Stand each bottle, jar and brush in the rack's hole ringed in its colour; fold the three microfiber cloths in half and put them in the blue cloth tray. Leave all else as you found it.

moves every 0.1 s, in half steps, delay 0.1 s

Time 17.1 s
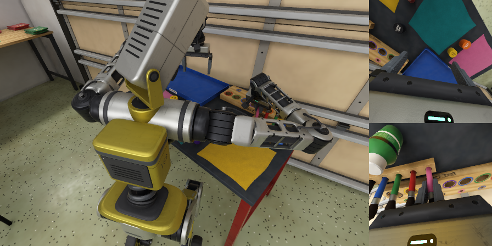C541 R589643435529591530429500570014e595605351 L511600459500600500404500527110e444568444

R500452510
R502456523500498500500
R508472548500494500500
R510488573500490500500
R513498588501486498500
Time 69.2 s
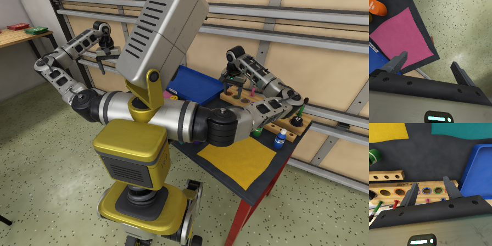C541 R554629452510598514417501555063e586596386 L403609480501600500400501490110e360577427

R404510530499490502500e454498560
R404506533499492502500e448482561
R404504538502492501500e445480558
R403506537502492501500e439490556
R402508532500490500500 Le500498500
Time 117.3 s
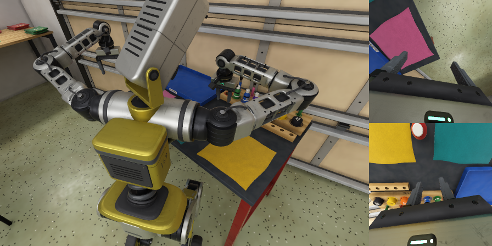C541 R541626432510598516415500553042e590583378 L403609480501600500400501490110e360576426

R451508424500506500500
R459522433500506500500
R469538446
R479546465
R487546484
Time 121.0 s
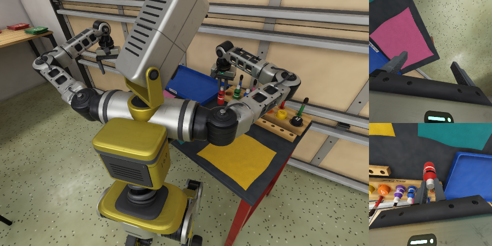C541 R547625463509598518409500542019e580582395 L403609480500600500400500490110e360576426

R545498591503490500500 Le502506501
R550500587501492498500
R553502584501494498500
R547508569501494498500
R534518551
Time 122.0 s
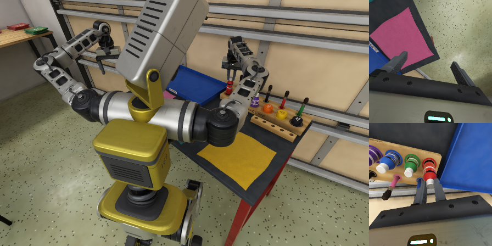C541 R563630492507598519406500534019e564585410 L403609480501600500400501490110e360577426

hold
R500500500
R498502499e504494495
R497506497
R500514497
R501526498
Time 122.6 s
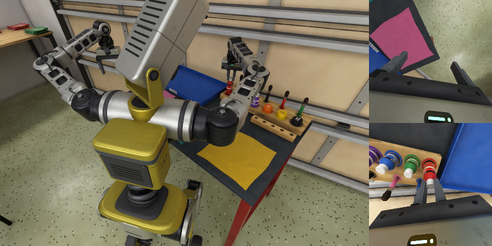C541 R562630492507598519406500534019e564584410 L403609480501600500400501490110e360576426

R503528500
R500526500
R500524500
R500520500
R500512500
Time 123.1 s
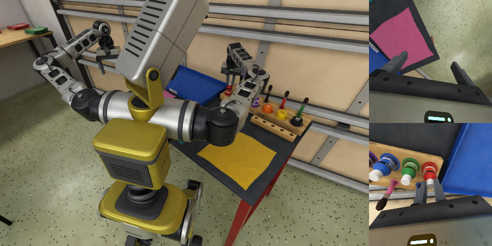C541 R562637491507598519406500534019e565588409 L403609480501600500400501490110e360577426

hold
R500508500500498500500
hold
hold
R500508500500500500523
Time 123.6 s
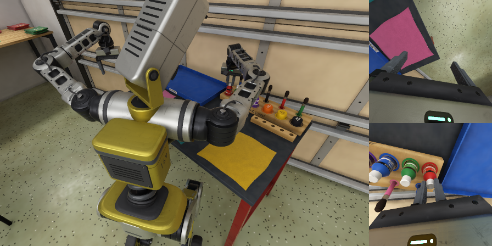C541 R562638491507598520406500534019e565588409 L403609480501600500400501490110e360577426

hold
hold
hold
hold
hold
R497486497500500500508 L505502497500498500460
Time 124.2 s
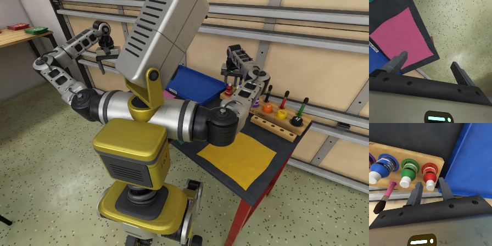C541 R563639491507598520406500534042e566589409 L403609480501600500400501490110e360577426

R494470495 L511504493500494500460
R490450490 L518506491500490500460
R487440484499496502500 L523508488500486500480
R480444474497484500500 L531510481500482500500
R474458466496474499500 L537512476500478500500
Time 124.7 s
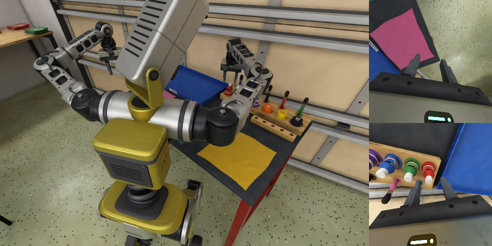C541 R560628489506598520405500531050e568584407 L407610478500600500402500482050e360577427

R472478462494470501500e522486479 L544512474500474500500
R473494463494466501500 L547514474500474500500
R473502463493464499500 L547514474500474500500
R473500463493464499500 L545514472498472499500
R473500463494466501500 L545516472498472499500
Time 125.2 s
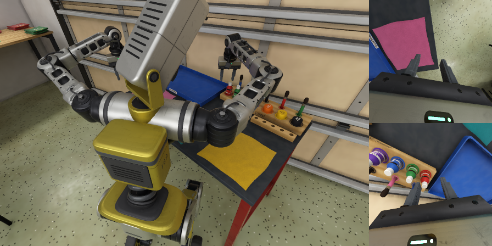C541 R553624480502599517400501505050e573582403 L418613472500600501408500461050e362577429

R473500463494466501500 L547516474500474500500
R473500463493464499500 L547516471500474500500e516490513
R475500464493464499500 L545516472500472500500
R475502464494466501500 L545514472500472500500
R475504467494466501500 L547514474498474499500
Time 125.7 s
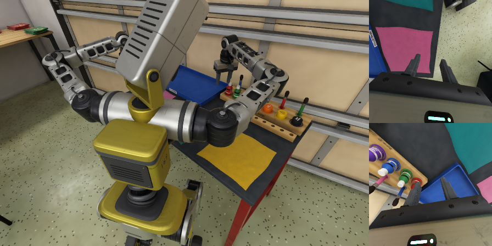C541 R546624470498599511404501472050e576583399 L430618464500600501421500439050e366575433

R477506468496464499500 L545514472498474499500
R477508468497464497500e510498488 L545514472500472500500
R478510470497464497500 L547516474500472500500
R480510471498464499500 L547516474501474498500
R480512471498466499500 L545516472500474500500
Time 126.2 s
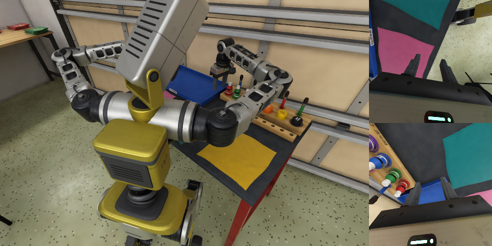C541 R540625461496600507419501442050e579583397 L443622457500600500439500421050e374574438

R479510472498466499500 L547514471500474500500
R480512474497464497500 L548516472500472500500
R481512472497464497500 L547516474500472500500
R481512472498464499500 L545514472498474499500e540488517
R479510472498464499500 L547514471500474497500
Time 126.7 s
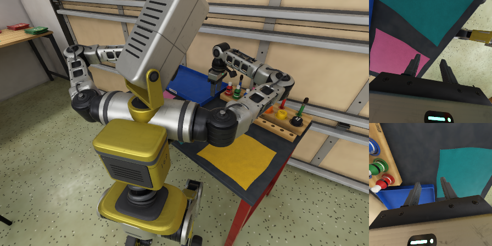C541 R535629453497600504442501418050e580585395 L455626450499600500461500408050e384573444

R479508472500466497500 L548514469501472498500
R480510471498466496500 L548518469500472500500
R481510472497464497500 L548518469500474500500
R481510472498464499500 L545516472500474500500
R480508474498466499500 L543514476500476500500
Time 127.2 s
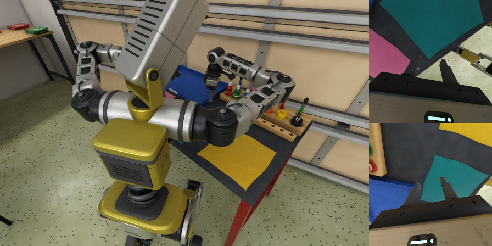C541 R529631446498600502472501404050e581587394 L468630441500600500485500401050e397570448

R482508475498466499500 L538512479500478500500
R484508479498470499500 L532510482500480500500
R487506481498474499500 L527508486500484497500
R490506487498482499500 L519506490500490497500
R492504491498488499500 L511504493500494500500
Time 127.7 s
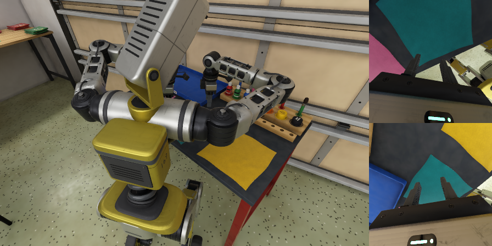C541 R525633439499600500501500400050e581588394 L478633436500600500504500400050e408570450

R497502495 L505502497500496500500
R500502497500498500500
hold
hold
hold
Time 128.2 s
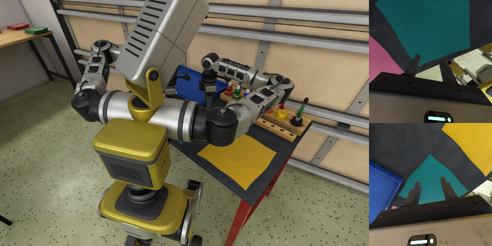C541 R524634438500600500507500400050e581588394 L479634435500600500508500400050e409570450

B500500494
B500500485
B500500473
L503500500 B500500463
B500500453
B500500444
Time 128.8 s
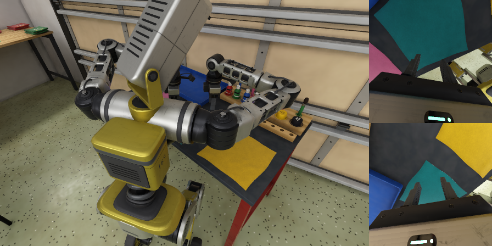C541 R530634433500600500500500400050e584588386 L485634434500600500500500400050e417570454

R501500498 B500500437
B500500431
B500500426
B500500422
B500500420
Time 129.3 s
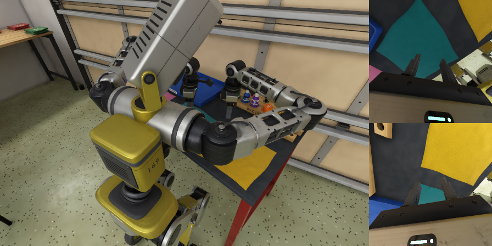C541 R548634415500600500476500403050e589588356 L505634427500600500476500403050e443570463

B500500420
B500500422
B500500426
B500500430
B500500436
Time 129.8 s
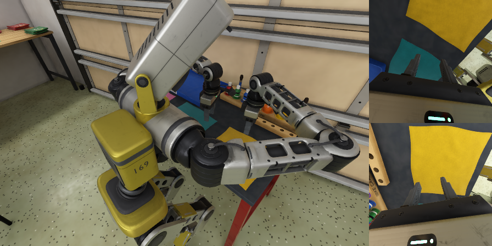C541 R563634388500600500449500414050e585588320 L525634412500600500449500414050e477570465

B500500443
B500500452
B500500462
B500500472
B500500483
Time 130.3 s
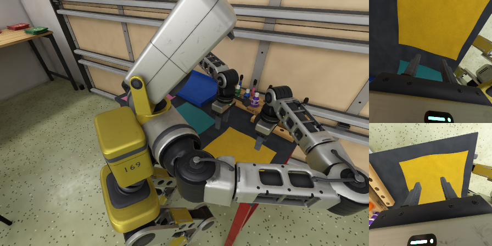C541 R569634368500600500433500426050e576588297 L536634399500600500433500426050e499570460

R500500503 L499500502
hold
hold
hold
R500502500 L500502500
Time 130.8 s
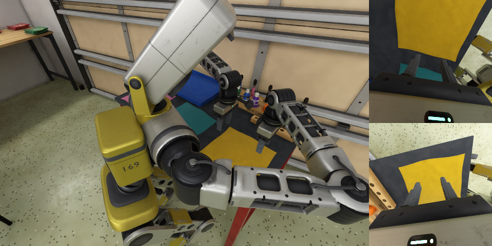C541 R569634366500600500430500428050e575588294 L537634397500600500431500428050e502570459

R500512500 L500512500
R500524500 L500524500
R498540499 L500538500
R497552497 L500550500
R498558499500502500500 L499558502500502500500
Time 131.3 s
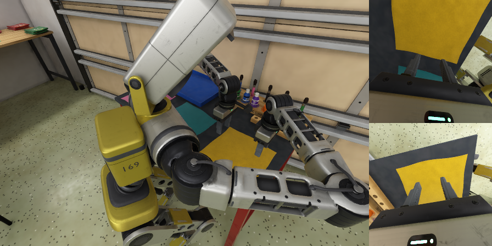C541 R569641365500600500430500428050e575591294 L537640397500600500431500428050e503573459

R500558500 L499560502
R500558500 L500558500
R500554500 L501556498
R500542500 L500546500
R500530500 L502532501
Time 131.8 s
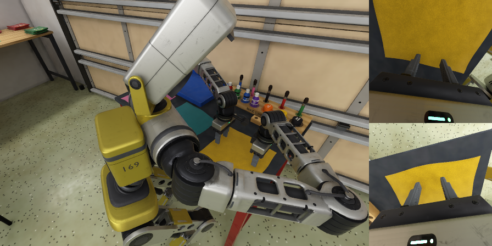C541 R569656365499600500430500429050e574598293 L537656397500600500430500429050e505581459

R500520500501502498500 L502520501
R501516498 L500514500
R501512498500500500500 L500512500
R501510498 L500510500
R500506500
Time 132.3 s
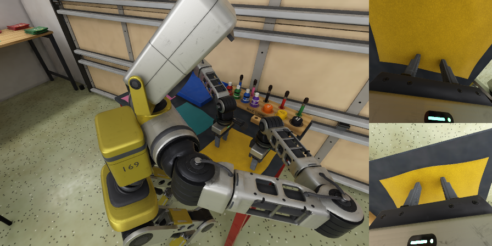C541 R569661365500600500429500429050e573601293 L537661397500600500430500428050e506585459

hold
hold
R502502501 L500502500
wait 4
R503502500500500500497 L500504500500502500497
R503502500500500500496 L500504500500502500508
R500502500 L500502500500500500497
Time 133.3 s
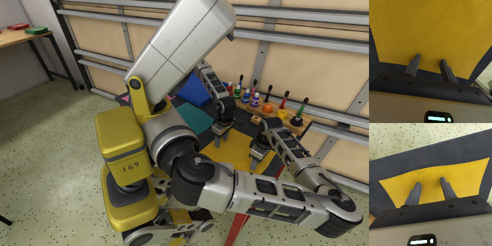C541 R569661365500600500429500429047e573602293 L537661397500600500430500429047e506585459

R500502500500500500497
L500504500500500500497
R500502500500500500497
L500502500500500500497
R500502500500500500497
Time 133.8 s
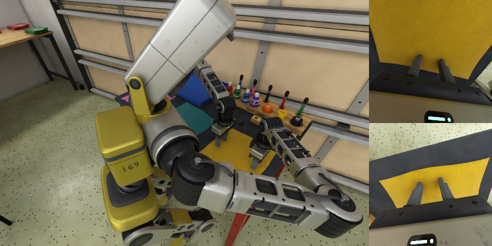C541 R569661365500600500429500429040e573602293 L537661397500600500430500429041e506585459

L500504500500500500497
R500502500500500500497
L500502500500500500497
R500502500500500500497
L500504500500500500497
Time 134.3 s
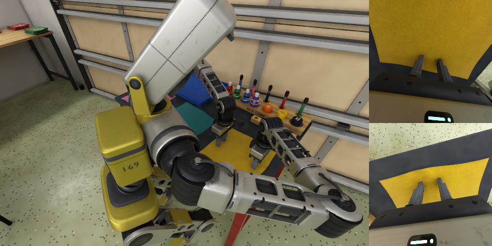C541 R569661365500600500429500429035e573602293 L537661397500600500430500429033e506585459

R500502500500500500497
L500502500500500500497
R500502500500500500497
L500504500500500500497
R500502500500500500497
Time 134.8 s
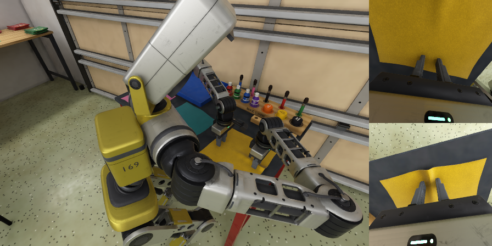C541 R569661365500600500429500429026e573602293 L537661397500600500430500429025e506585459

L500502500500500500497
R500502500500500500497
L500504500500500500497
R500502500500500500497
L500502500500500500497
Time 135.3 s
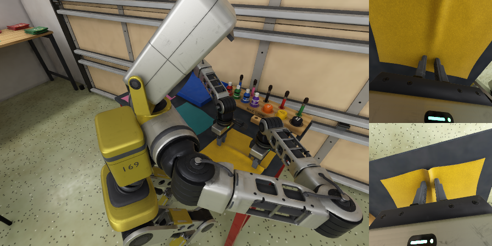C541 R569661365500600500429500429021e573602293 L537661397500600500430501429020e506585458

R500502500500500500497
L500504500500500500497
R502502501500500500497
L500502500500500500497
R500502500500500500497
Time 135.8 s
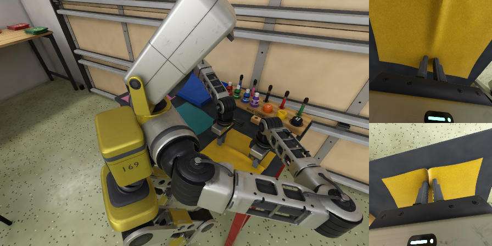C541 R569661365500600500429500429013e573602293 L537661397501600500430501429014e506585458

L502504501500500500497
R501502498500500500497
L502502501500500500497
R502502501500500500497
hold
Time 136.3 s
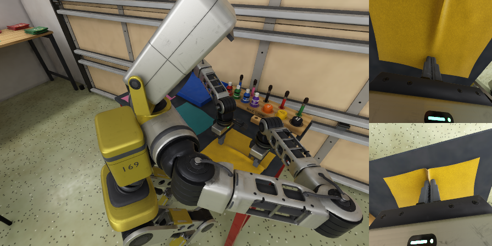C541 R569661365500600500429500429003e573602293 L537661397500600500430501429000e506585458

hold
R501502498500500500508
hold
hold
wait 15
L499496502
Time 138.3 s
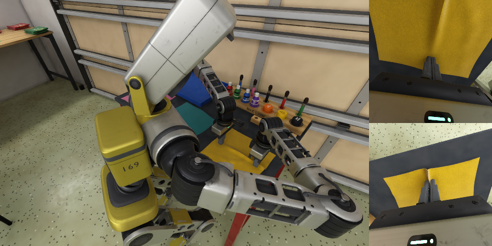C541 R569661365500600500429500429003e573602293 L537661397500600500430500429000e506585458

L499488502
L502486501e500486497
Re502494501 L503488500
hold
R502502501
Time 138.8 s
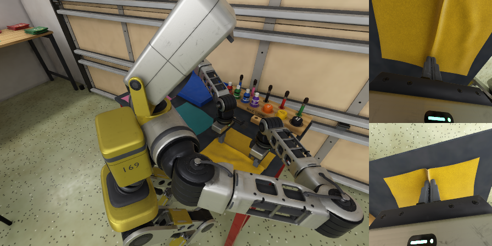C541 R569661365500600500429500429003e574601293 L537658397500600500430501429000e506583459

hold
L500500500
L500500500500500500540
L500500500500500500540
L500500500500500500540
L500500500500500500512
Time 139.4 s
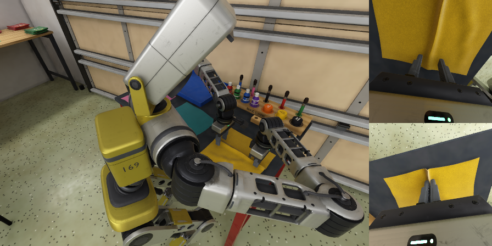C541 R569661365500600500429500429003e574601293 L537658397500600500430501429051e506583458

hold
L500502500
L500504500
L500508500
L500510500
L502512501
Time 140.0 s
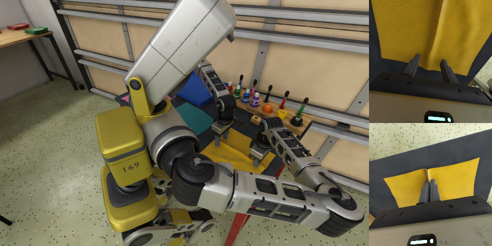C541 R569661365500600500429500429003e574601294 L537659397501600500430501429052e506583458

L502512501
L500510500
L500506500
hold
L500508500
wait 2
L500508500500500500497
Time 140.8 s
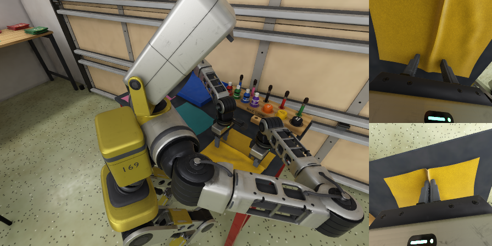C541 R569661365500600500429500429003e574601294 L537661397500600500430501429052e506584458

L500506500500500500508
L500506500500500500497
hold
L500508500500500500497
hold
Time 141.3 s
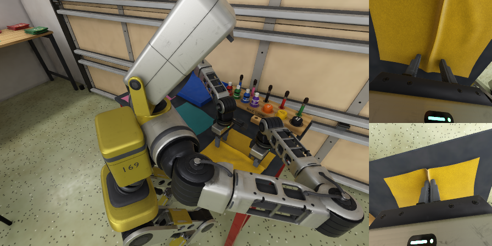C541 R569661365500600500429500429003e574601294 L537661397500600500430500429045e506584458

L500506500500500500497
hold
L500508500500500500497
hold
L500506500500500500497
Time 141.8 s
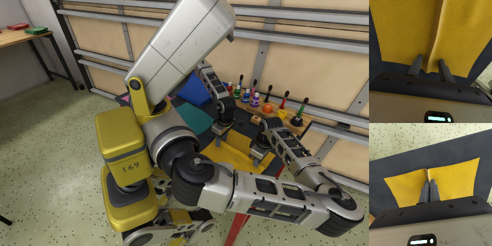C541 R569661365500600500429500429003e574601294 L537661397500600501430501429040e506584458

hold
L502508501500500500497
hold
L502506501500500500497
hold
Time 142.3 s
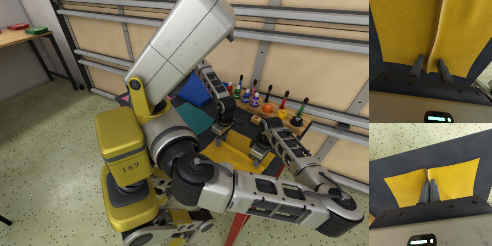C541 R569661365500600500429500429003e574601294 L537661397500600501430500429034e506584458

L500508500500500500497
hold
L500506500500500500497
hold
L500506500498500499497
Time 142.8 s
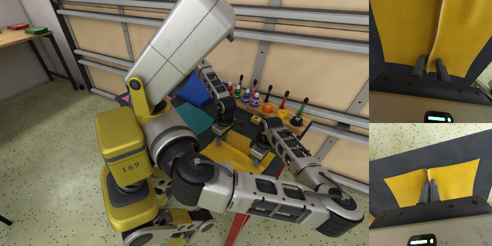C541 R569661365500600500429500429003e574601294 L537661397500600501430501429029e506584458

hold
L499508502500500500497
hold
L499508502500500500497
hold
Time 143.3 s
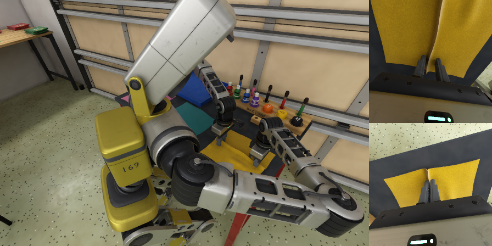C541 R569661365500600500429500429003e574601294 L537661397501600500430501429022e506585458

L502508501499500502497
hold
L499506502500500500497
hold
L500508500500500500497
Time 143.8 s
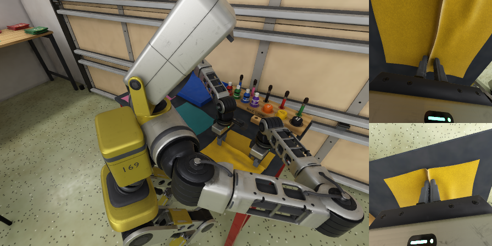C541 R569661365500600500429500429003e574601294 L537661397500600500430500429017e506585458

hold
L499506502500500500497
hold
L500508500500500500497
hold
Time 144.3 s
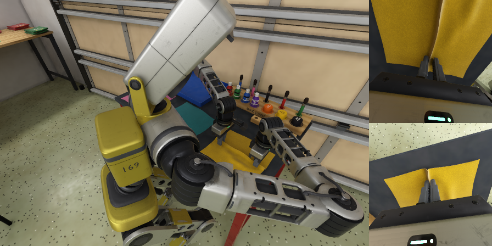C541 R569661365500600500429500429003e574601294 L537661397501600500430501429009e506585458

L499506502500500500497
hold
hold
hold
R500492500500500500506 L497498500499500502497
R500484500 L497488500
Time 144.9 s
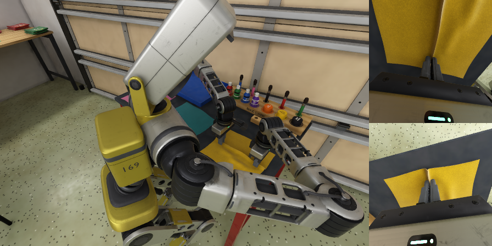C541 R569661365500600500429500429002e574601294 L537661397501600500430501429002e506585458

R500476500 L500476500
R500472500 L500472500
R501464498 L500466500
R501458498 L500458500500500500506
R500450497 L500450500
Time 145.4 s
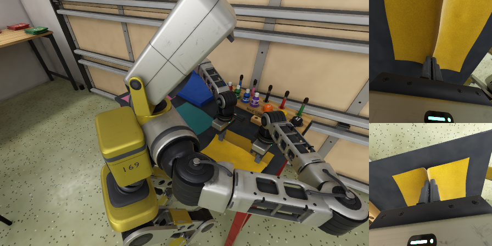C541 R569653365500600500429500429002e574598293 L537654397500600500430500429002e505581459

R500444500 L500444500
R500440500500500500500 L500442500
R499440502 L500442500502500501500
R500442500 L501442498
R502444501 L501442498
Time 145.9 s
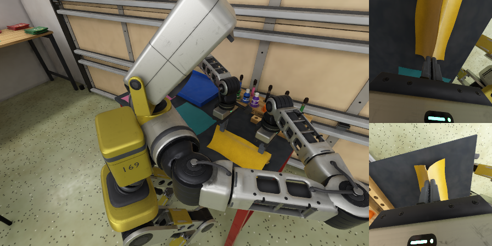C541 R569638365500600500429500429002e574592293 L537638397500600500430500429002e503574460

R502444501e501468506 L501442498e490464497
R500446503e501468506 L502444501e490466497
R500456500 L500454500
R500470500 L499468502
R500486500 L500484500
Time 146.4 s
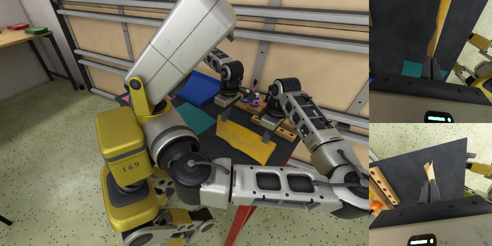C541 R569624365500600500429500429002e574584295 L537624397500600500430500429002e501566459

R500496500 L500494500
hold
hold
hold
hold
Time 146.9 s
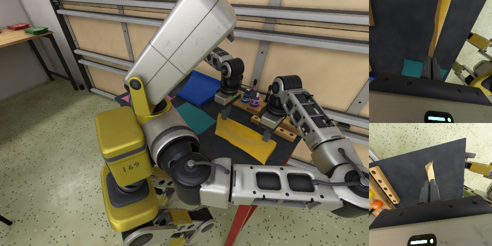C541 R569623365500600500429500429002e574583295 L537623397500600500430500429002e500565459

hold
hold
hold
B496500500
B485500500
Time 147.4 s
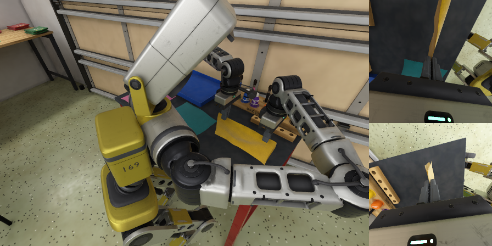C541 R569623365500600500429500429002e574583295 L537623397500600500430500429002e500565458

B471500500
B458500500
B449500500
B442500500
L500500500 B438500500
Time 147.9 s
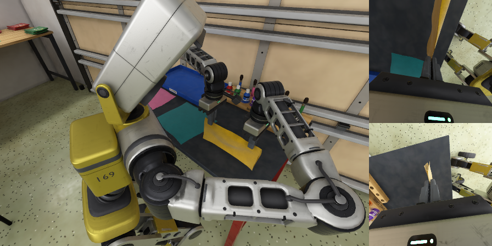C541 R552623356500600500429500429002e559583288 L519623389500600500430500429002e485565451

B438500500
B441500500
B447500500
B455500500
B466500500
